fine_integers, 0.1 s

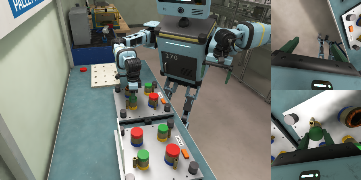R 577 -71 981, 0 0 -100, -81 -59 0, 46. L 373 294 1127, 0 0 -100, 0 -100 0, 110. Base. Camera 1273 402 1589, -70 -46 -55, -55 84 0
57720,-7136,98061,27956,-14293,74,4553,37289,29395,112716,-31414,-9,-11,11000,0,0,0

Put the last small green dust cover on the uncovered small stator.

57721,-7136,97961,27948,-14288,66,7653,37320,29384,112711,-31413,-10,-12,11000,-6,31,0
